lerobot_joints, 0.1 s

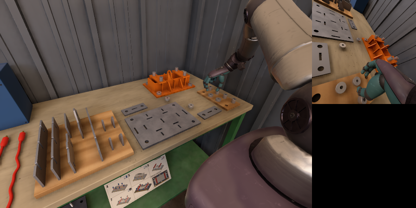R joints 40 71 -20 53 -120 -73 60, 536 -382 41, -1 0 -100, 71 70 -1, 39, tips 15 20 124, 24 74 126, 6 74 125, -10 40 66, -22 39 60. Torso joints 770. Base. Camera 60 273 434, 71 -42 -56, -50 -87 1
{"j1.pos": 40.3, "j2.pos": 71.0, "j3.pos": -20.3, "j4.pos": 53.3, "j5.pos": -120.4, "j6.pos": -73.2, "j7.pos": 60.4, "grip.pos": 40, "thumb_x.pos": 14.7, "thumb_y.pos": 20.0, "thumb_z.pos": 124.4, "index_x.pos": 23.6, "index_y.pos": 73.5, "index_z.pos": 125.6, "middle_x.pos": 6.0, "middle_y.pos": 74.0, "middle_z.pos": 125.3, "ring_x.pos": -10.1, "ring_y.pos": 40.3, "ring_z.pos": 66.0, "little_x.pos": -21.6, "little_y.pos": 39.0, "little_z.pos": 59.7, "t1.pos": 769.8, "forward.pos": 0.0, "left.pos": 0.0, "turn_left.pos": 0.0}

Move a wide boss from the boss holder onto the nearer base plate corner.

{"j1.pos": 40.7, "j2.pos": 71.8, "j3.pos": -20.2, "j4.pos": 52.0, "j5.pos": -120.3, "j6.pos": -73.6, "j7.pos": 60.4, "grip.pos": 41, "thumb_x.pos": 14.6, "thumb_y.pos": 20.0, "thumb_z.pos": 124.4, "index_x.pos": 23.6, "index_y.pos": 73.3, "index_z.pos": 125.7, "middle_x.pos": 6.0, "middle_y.pos": 74.2, "middle_z.pos": 125.3, "ring_x.pos": -10.2, "ring_y.pos": 40.6, "ring_z.pos": 66.0, "little_x.pos": -21.0, "little_y.pos": 39.0, "little_z.pos": 59.9, "t1.pos": 769.9, "forward.pos": 0.0, "left.pos": -0.1, "turn_left.pos": 0.0}
